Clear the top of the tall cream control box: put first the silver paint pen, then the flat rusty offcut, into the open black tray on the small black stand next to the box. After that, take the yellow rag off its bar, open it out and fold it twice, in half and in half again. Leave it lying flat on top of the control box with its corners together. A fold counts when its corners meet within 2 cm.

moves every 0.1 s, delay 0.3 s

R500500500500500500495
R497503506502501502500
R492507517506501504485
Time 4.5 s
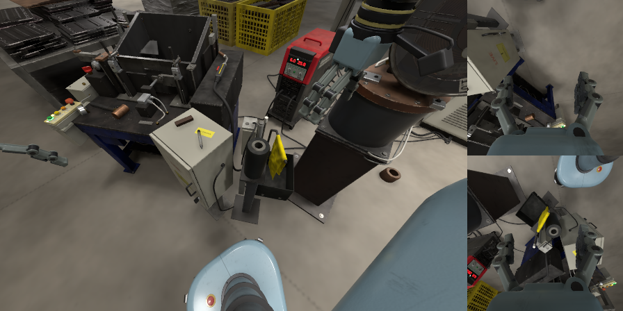C555 R552560320499600500417499444104e627483302 L391580287500600500417500445104e433545223

R486512528510502506500
R480517533512504508500
R475520534513506508489
R470522529511507507500
R464523523508508505484
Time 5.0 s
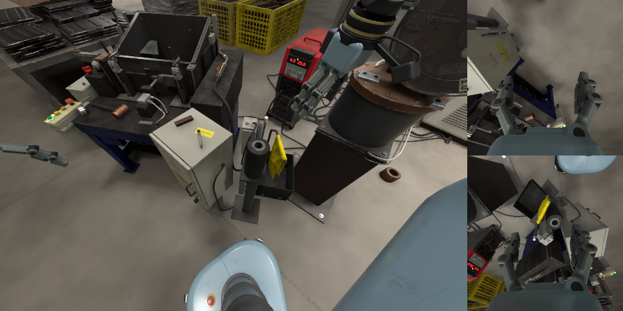C555 R546565331490599512415498447089e624509292 L391580287500600500417500445104e433545223

R458523516505508504500
R452522510502508503484
R449521505499507502500
R447519502496506501486
R446517499495505500500
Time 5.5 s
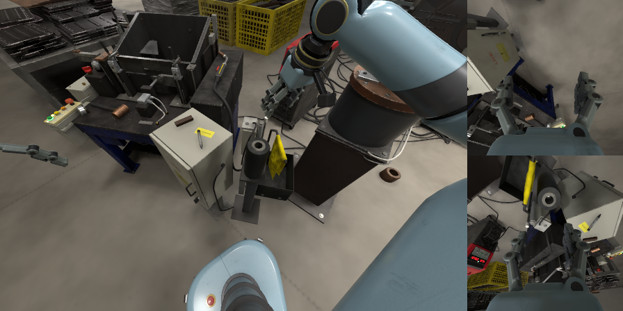C555 R526577343484596525409495459061e589547275 L391580287500600500417500445104e433545223

R447517499495504499489
R449519501494504498500
R450521503494504497492
R451523504495504496500
R453524503496503496500
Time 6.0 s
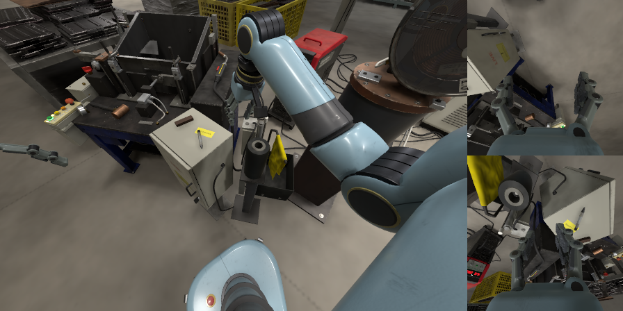C555 R498588343487598516405492469039e549554271 L392580287500600500417500445104e433545223

R455525502496501498500
R460525501496500500500
R472522501496500502500
R483516501497501504500
R493508501
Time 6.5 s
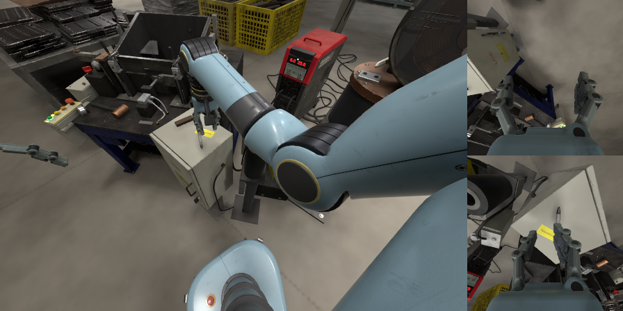C555 R472603345493600506404495473033e525546277 L392580287500600500417500445104e433545223

hold
hold
R500501500
R500503501
R499503502500499500500
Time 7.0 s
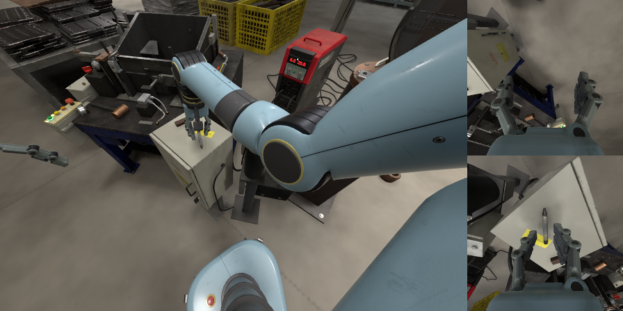C555 R469606345490599504404491474033e524545280 L391580287500600500417500445104e433545223

R498503502
R498504502501499501500
R499504502
R499504501500499500500
R499504502500499500500
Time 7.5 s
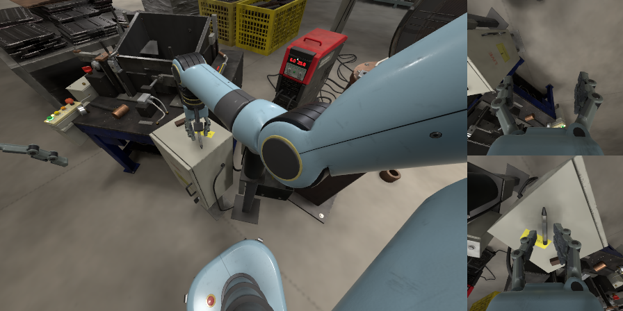C555 R468608346489599505404491473033e523544281 L391580287500600500417500445104e433545223

R499504502
R499504501
R500505500
R500505500
R500505500
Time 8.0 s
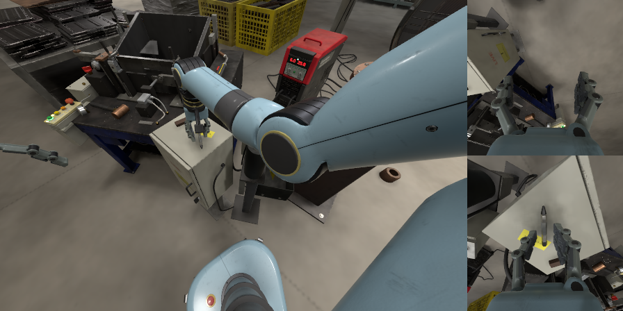C555 R468611347489599505405491472033e523543283 L391580287500600500417500445104e433545223

R500505500
R501505500
R501505499
R500505499
R500505500
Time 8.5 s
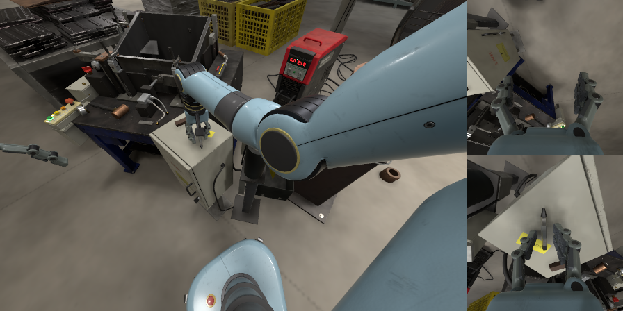C555 R468614347489599505405491472033e523543283 L391580287500600500417500445104e433545223

R500499500
hold
hold
hold
hold
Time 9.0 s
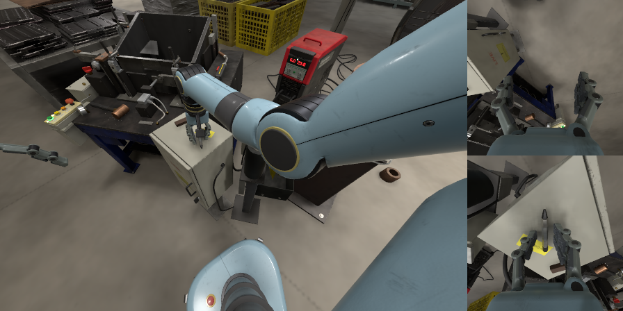C555 R468615347489599505404491472033e523543283 L392580287500600500417500445104e433545223

hold
R500502500500500500489
R500503500500500500467
R500503499
R499503499
hold
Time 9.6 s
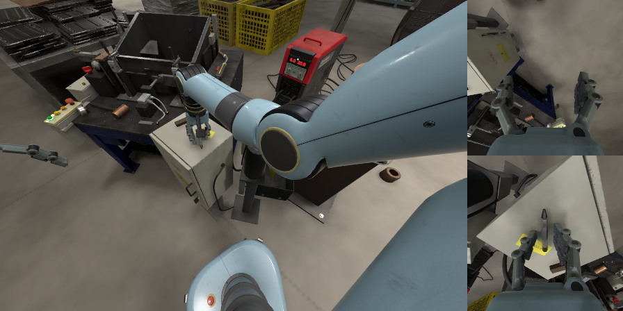C555 R468615347489599505404491472027e523543284 L391580287500600500417500445104e433545223

hold
hold
hold
hold
R501489498
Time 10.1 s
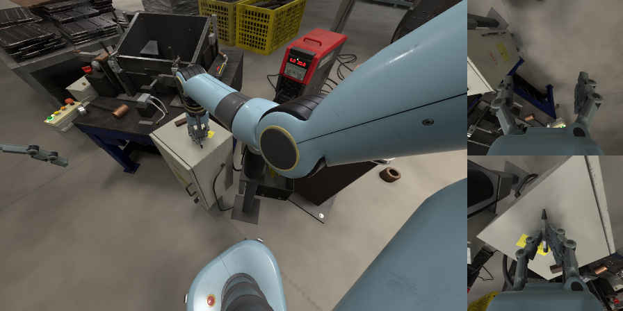C555 R468615347489599505405491472010e523543284 L391580287500600500417500445104e433545223

R506476499
R520472509501503500500
R535476518502505500500
R543480523503506501500
R546482523504506500500
R548484521504505500500
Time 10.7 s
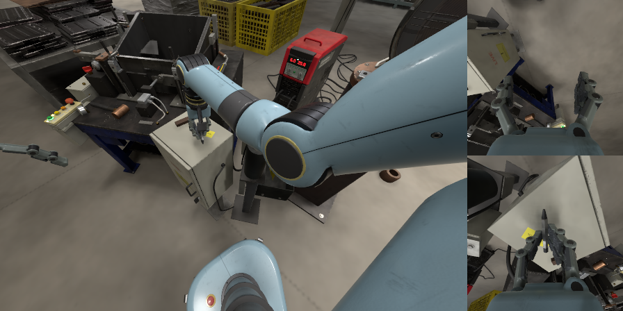C555 R474606350489599506404491474010e529546282 L392580287500600500417500445104e433545223

R550487519504504500500
R552492517504504499500
R553497515503503499500
R553503513502503499500
R553507511502503499500
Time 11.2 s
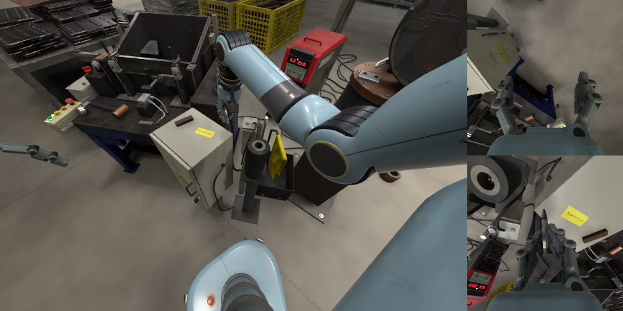C555 R499597361489598515402491483010e550550286 L391580287500600500417500445104e433545223

R552509509502502498500
R552510509502502498500
R552512509501503498500
R552514509501503499500
R550516510502503500500
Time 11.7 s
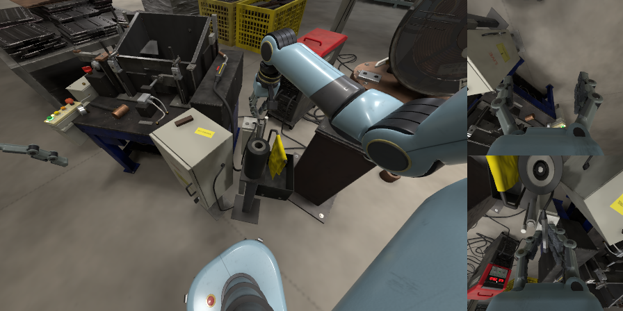C555 R527600367492598519401494487010e575547288 L391580287500600500417500445104e433545223

R548520511502504500500
R544526511501505500500
R538532511501505501500
R529540508501505501500
R521546503501505501500
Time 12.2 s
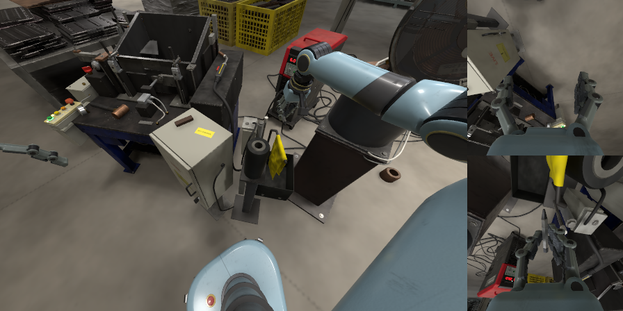C555 R554610373494597522400495493010e591541290 L391580287500600500417500445104e433545223

R510549495501504500500
R502550489500503500500
R497548483
R494543480499500499500
R493532482
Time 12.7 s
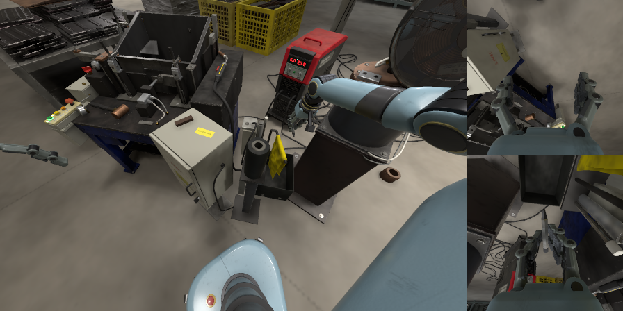C555 R566637374494597522400493502010e582543293 L391580287500600500417500445104e433545223

R493521487499500500500
R496510493
R498503497
hold
hold
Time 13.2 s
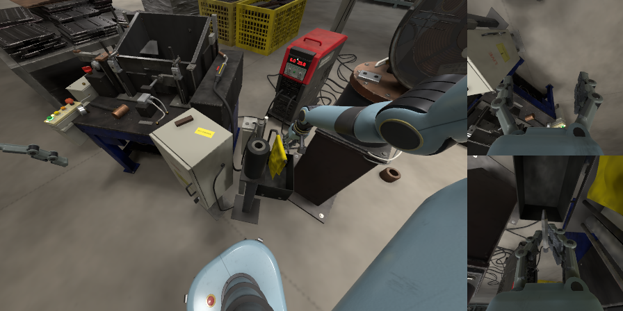C555 R564652367494598521400494503010e572544295 L391580287500600500417500445104e433545223

hold
R499502500e499502501 L500502500
R500506500e499506501 L500506500e500506500
R500510500e500511500 L500510500e500511500
R500514500e501515500 L500514499e500515500
R500518500e500518501 L500518499e500519500
R500522500e497519503 L501522500e501521500
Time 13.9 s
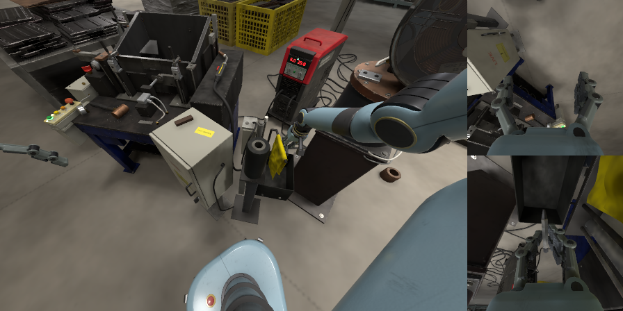C555 R564653367494598521400494503010e572545295 L391580287500600500417500445104e433545223

R500525500e493518507 L501526500e501522499
R500524500e494518506 L500525500e500521499
R500521500e498520502 L500521499e500521500
R500519500e501521499 L500518499e500521500
R500520499e501521499 L500519499e500521500
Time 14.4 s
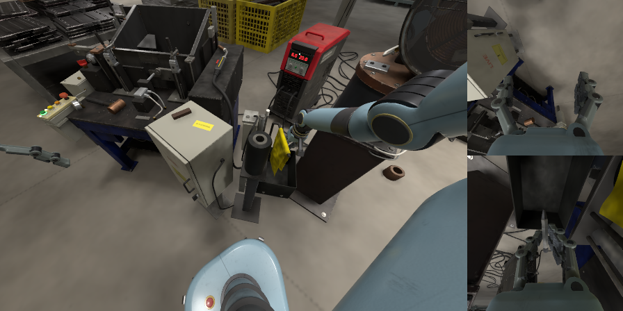C555 R564654367494598521400494503010e570543298 L392582287500600500417500445104e434545222

R501519499e502521498 L500519500e499520501
R500518500e503521498 L500518500e500520501
R500519500e501521500 L500519500e500521501
R500520500e501521500 L500520500e500521500
R500519500e502522498 L500520500e500521501
